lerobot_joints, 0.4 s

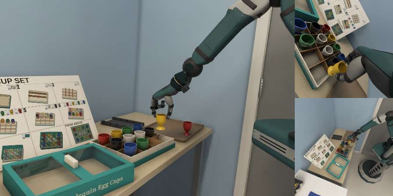R joints -51 26 114 1 -17, 404 433 130, 16 -8 -98, 43 90 0, 22, tips 15 20 124, 15 71 125, 7 44 63. Torso joints 618. Base. Camera -521 615 354, 98 -13 -16, -12 -99 6
{"j1.pos": -51.1, "j2.pos": 26.5, "j3.pos": 114.3, "j4.pos": 1.1, "j5.pos": -16.7, "grip.pos": 23, "thumb_x.pos": 15.1, "thumb_y.pos": 20.4, "thumb_z.pos": 124.2, "index_x.pos": 14.7, "index_y.pos": 71.4, "index_z.pos": 125.4, "middle_x.pos": 6.6, "middle_y.pos": 44.3, "middle_z.pos": 62.9, "t1.pos": 618.1, "forward.pos": 0.0, "left.pos": 0.0, "turn_left.pos": 0.0}

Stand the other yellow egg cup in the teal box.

{"j1.pos": -59.4, "j2.pos": 25.8, "j3.pos": 115.5, "j4.pos": 0.6, "j5.pos": -16.3, "grip.pos": 8, "thumb_x.pos": 16.0, "thumb_y.pos": 32.8, "thumb_z.pos": 122.0, "index_x.pos": 16.2, "index_y.pos": 58.9, "index_z.pos": 123.0, "middle_x.pos": 6.6, "middle_y.pos": 43.8, "middle_z.pos": 63.5, "t1.pos": 618.0, "forward.pos": 0.3, "left.pos": 0.0, "turn_left.pos": 0.0}
